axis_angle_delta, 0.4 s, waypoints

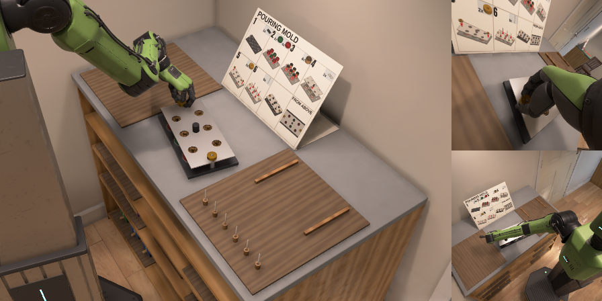R 353 -513 64, 0 0 -100, -69 -72 0, 20, tips 16 28 124, 24 62 124, 7 65 125, -10 40 61. Base. Camera -946 -198 1120, 68 -25 -69, -33 -94 1

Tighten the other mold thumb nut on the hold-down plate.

position: -0.2 0.1 0.1; rotation: -0.13 0.10 -0.99 21.6; gripper: 1.9; thumb: 0.0 -0.1 0.0; index: 0.0 0.1 0.0; middle: 0.0 0.1 0.0; ring: 0.0 0.0 0.1
base: 0.0 0.0 0.0
